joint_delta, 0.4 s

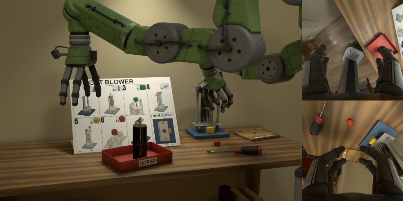R joints 6 -26 72 59 106 132 126, 446 -340 1011, -5 -42 -91, 99 -12 0, 35, tips 19 -26 146, 18 25 147, -18 25 147, -18 -25 146. L joints 11 -8 89 33 117 151 -137, 516 280 1116, 0 0 -100, 45 -89 0, 126, tips 18 74 147, 18 -74 147, -18 -74 147, -18 74 147. Torso joints 847. Base. Camera -372 916 1298, 68 -71 -18, -72 -69 0

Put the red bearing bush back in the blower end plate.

R456490351559578304588501t500500500i500501500m500500500r500500500 L500501499500501500500500 B500500500
